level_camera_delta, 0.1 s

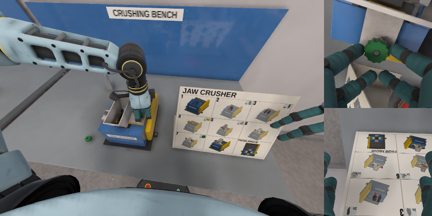R 387 272 124, 0 100 0, -100 0 9, 112, tips 19 -66 131, 19 66 131, -19 66 131, -19 -66 131. L -72 360 245, 0 100 0, -15 0 99, 29, tips 18 22 130, 19 -24 131, -19 -9 127, -19 9 127. Camera 542, 0 79 61, 100 0 0

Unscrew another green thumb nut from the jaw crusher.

R500500500t500500500i500500500m500500500r500500500 L500500492500547499514t500506501i500493500m500483504r500516504
